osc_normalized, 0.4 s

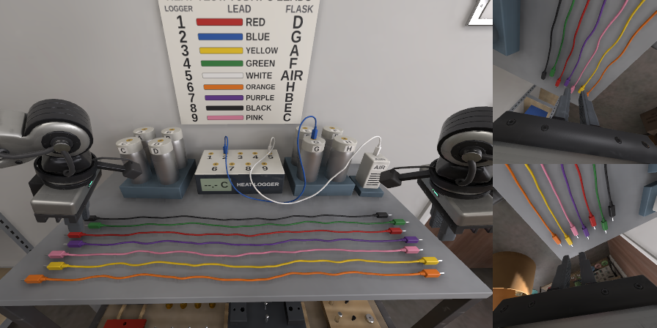R 351 -386 903, 5 -37 -93, 96 -22 14, 17. L 396 310 910, 9 37 -92, -97 -17 -16, 17. Base. Head -3 31. Camera 130 -4 1193, 85 -4 -52, -4 -100 0

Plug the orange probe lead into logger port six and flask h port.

[-0.170, 0.048, -0.221, -0.324, 0.186, 0.172, 0.69, -0.263, 0.400, -0.203, 0.332, 0.172, -0.181, 0.69, 0.000, 0.000, 0.000, 0.000, 0.000]
